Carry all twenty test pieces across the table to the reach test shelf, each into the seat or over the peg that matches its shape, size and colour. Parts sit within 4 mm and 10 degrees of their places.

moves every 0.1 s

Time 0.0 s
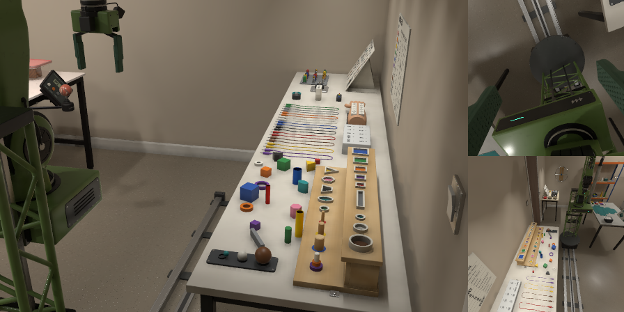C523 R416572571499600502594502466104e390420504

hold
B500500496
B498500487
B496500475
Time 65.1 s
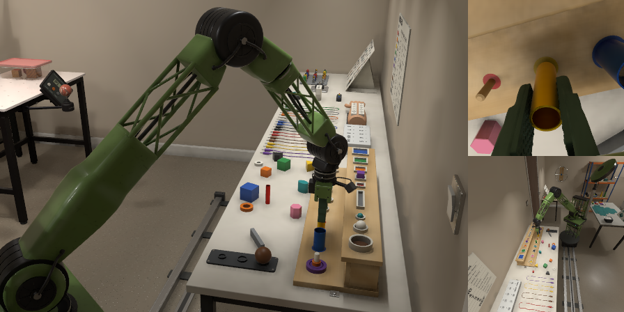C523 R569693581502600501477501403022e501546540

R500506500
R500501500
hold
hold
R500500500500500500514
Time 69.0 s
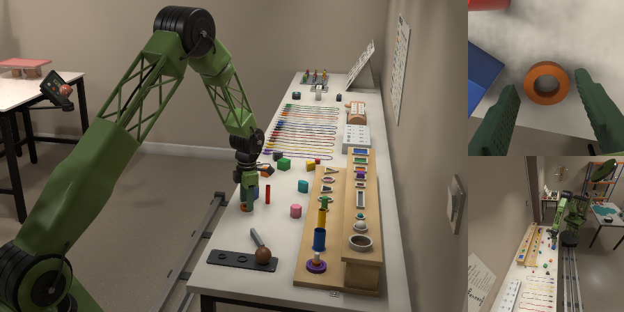C523 R513706630501600502529502404058e472549577

R500509500
R500505500
R500502500
hold
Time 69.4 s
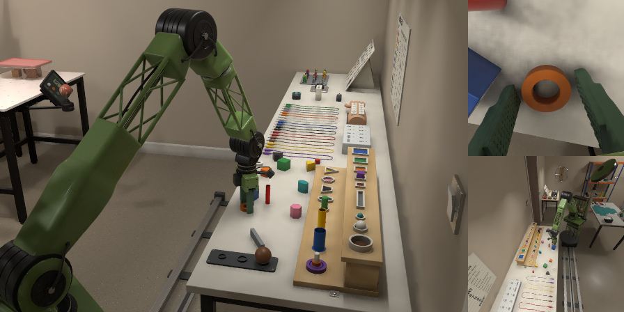C523 R513708630501600502529502404058e473550578

R500500500500500500479
hold
hold
hold
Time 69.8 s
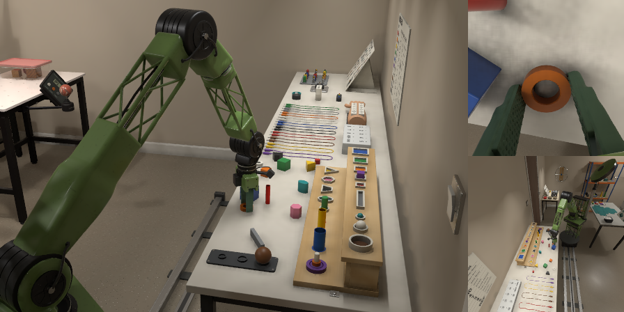C523 R513708630501600502529502404045e473550578

hold
hold
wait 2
R500493499
R502485497
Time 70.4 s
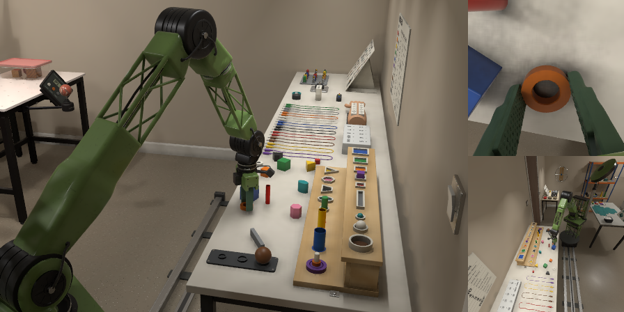C523 R513706629501600502529502404044e472550577

R508482485
R514484471
R519486459500501501500
R522489454
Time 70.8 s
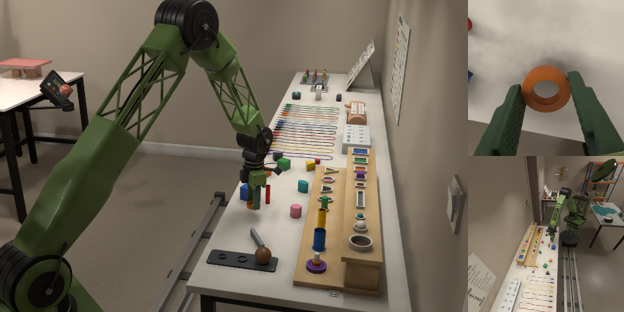C523 R520699615501600503528502404044e474543568

R524492452500501500500
R524491452500502500500
R524492452499502500500
R524492452
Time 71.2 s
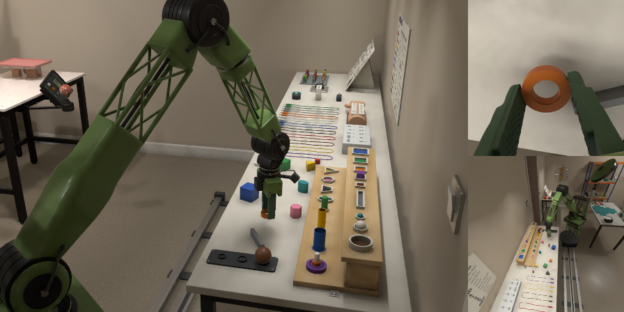C523 R530695594501600503526502403044e481538554

R524491451499501500500
R525491451500502500500
R524492452500502500500
R523491452499502499500
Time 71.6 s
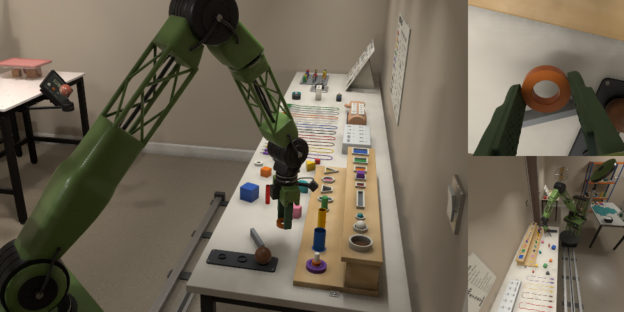C523 R541691572501600503523503403044e486534539

R523491452
R524491452500501500500
R524491452500502500500
R524492453
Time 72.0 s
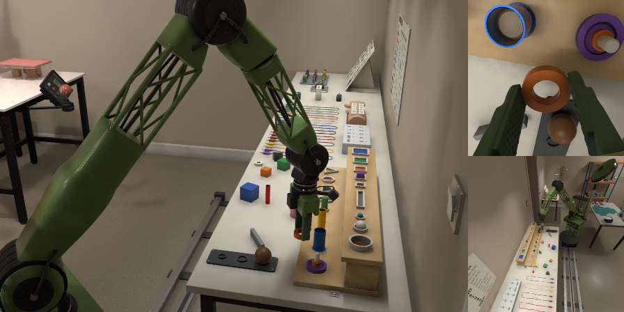C523 R550688554501600503521503402044e491531524

R522494457499501500500
R519497464
R512502477
R505506489
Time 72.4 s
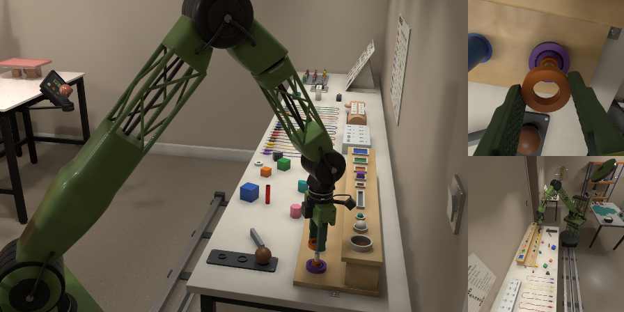C523 R558687538501600502521502402044e495531514

R502505496
hold
R500500500
hold
hold
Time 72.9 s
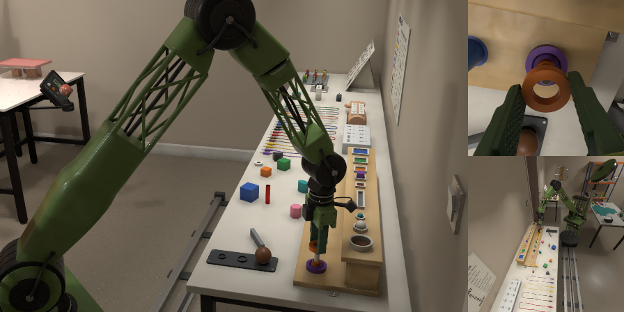C523 R559688537501600502521502402044e496532514

hold
R500508500
R500516500
R501519501
R500518500
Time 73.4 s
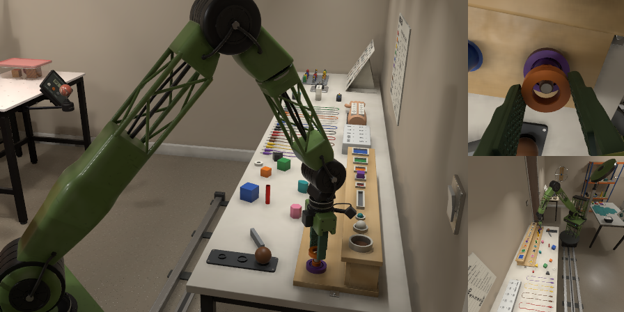C523 R559693537501600502521502402044e499535515

R500517500
R501515500
R500511500
R500507500
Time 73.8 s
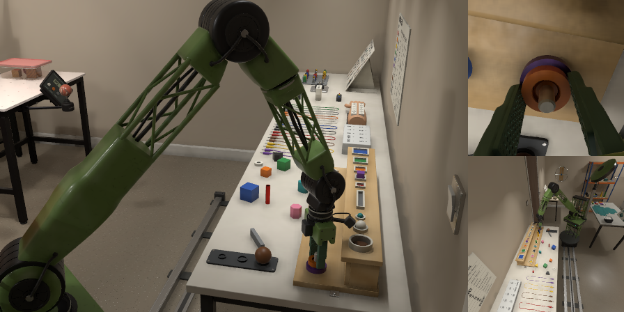C523 R559700537501600502521502402044e503539517

hold
hold
R500501500500500500514
R500501500500500500511
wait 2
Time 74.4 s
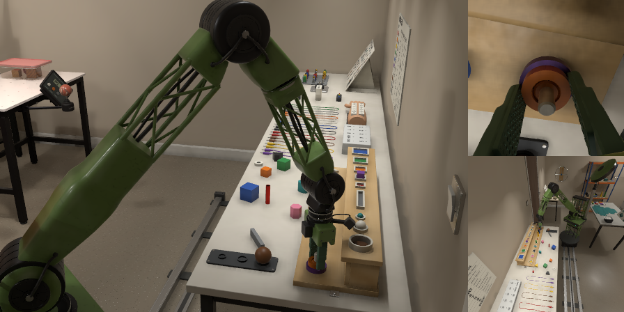C523 R559700537501600502521502402046e504539517

hold
hold
hold
hold
R500491500
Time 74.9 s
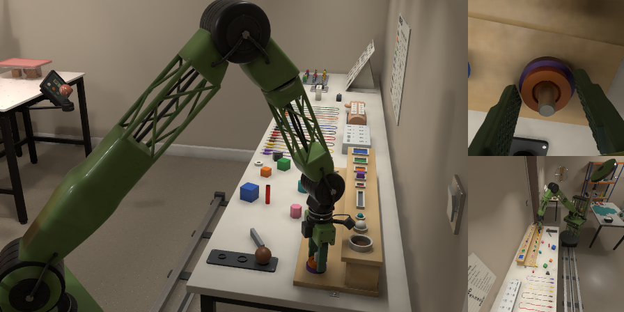C523 R559700537501600502521502402055e504539517

R499482500
R498472502500501500500
R495469505500504500491
R486474514500514500500
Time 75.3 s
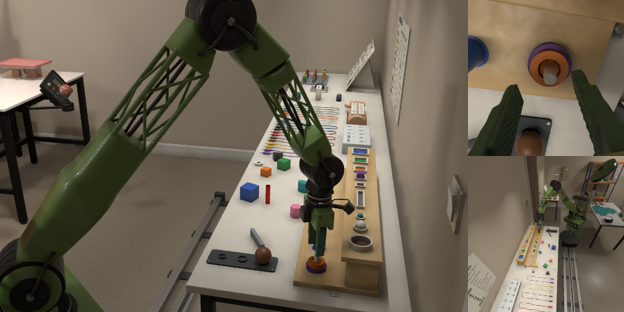C523 R557688539501600502515502401046e496533515

R478485523500523500484
R474496527500529500500
R472502527500532500488
R473505527500533500500
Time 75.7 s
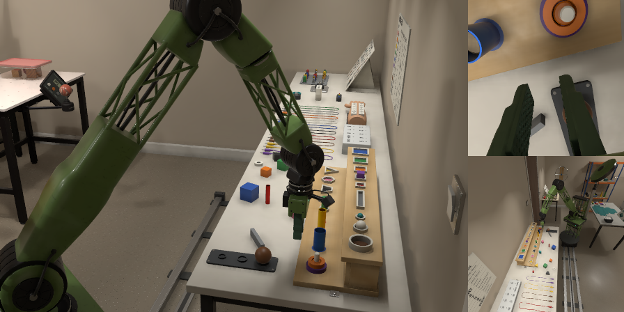C523 R545687551502600501470502405027e488529522

R472507527500533500500
R473509526501533500500
R473510526501533501500
R473510526500533501500
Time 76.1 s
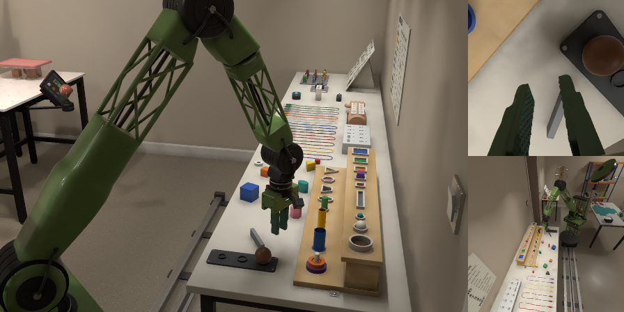C523 R535690562503600500432502427027e484529531

R472510527500533500500
R473512526500530500500
R475513524500525500500
R481513519500517500500
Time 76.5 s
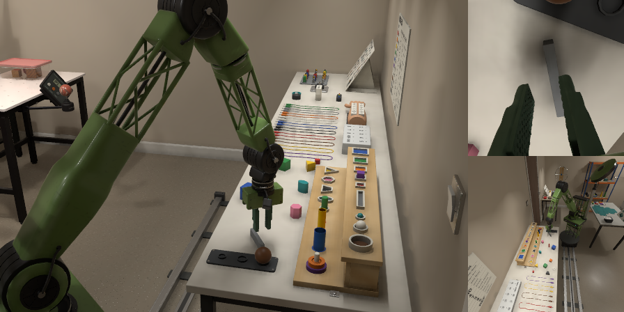C523 R523696574503600499405502467027e480531541

R488511511501508500500
R495507505
hold
R500500500
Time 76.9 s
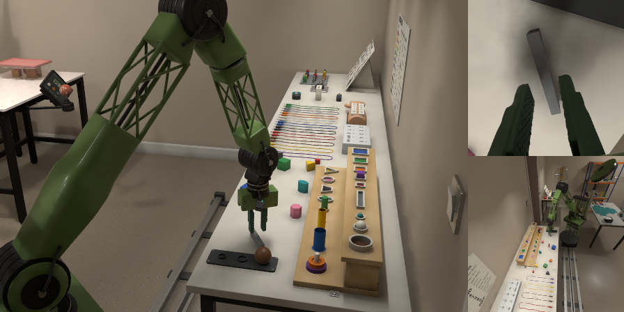C523 R521699576502600499404502471027e480532544

hold
hold
R500505500
R500513499
R501517499
